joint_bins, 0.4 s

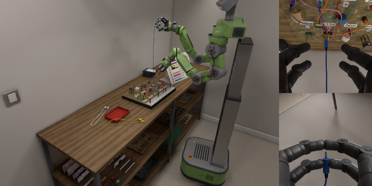R joints -14 -5 76 79 56 -53 23, 579 52 689, 67 66 34, 14 -56 82, 0, tips 18 -7 129, 18 4 129, -18 12 130, -18 -11 130. L joints -26 -17 61 83 29 -113 -41, 547 10 243, 57 -12 -81, 20 98 0, 53, tips 18 34 146, 18 -35 147, -18 -34 147, -18 35 147. Torso joints 821. Base. Camera 45 1688 921, 35 -81 -47, -92 -39 0

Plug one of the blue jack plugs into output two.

128 127 129 128 128 128 128 0 128 128 128 128 128 128 128 128 128 128 128 128 134 153 101 108 109 173 104 53 128 120 126 128 137 126 128 137 126 128 118 126 128 128 128 128
